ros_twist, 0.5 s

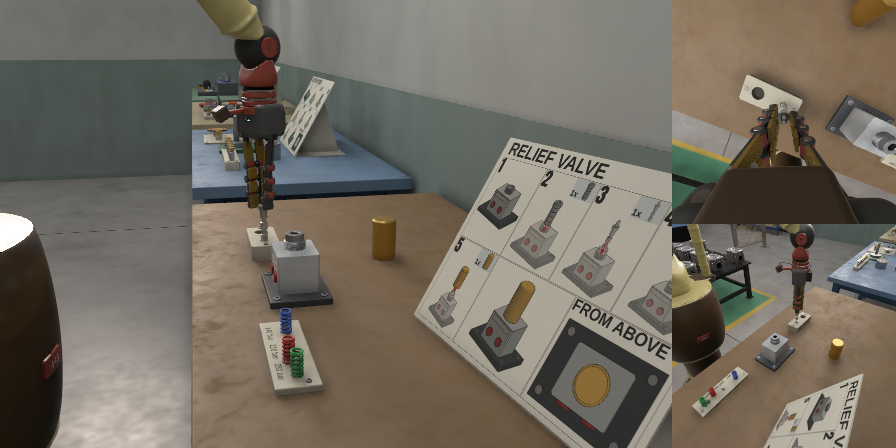R 492 342 965, 1 1 -100, 59 -81 0, 18. Camera 554 -854 1250, 6 96 -27, 100 -6 0

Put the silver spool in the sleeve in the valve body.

twist: {linear: {x: 0.044, y: -0.151, z: 0.114}, angular: {x: 0.00, y: 0.00, z: -0.32}}
gripper: {position: 0.010}
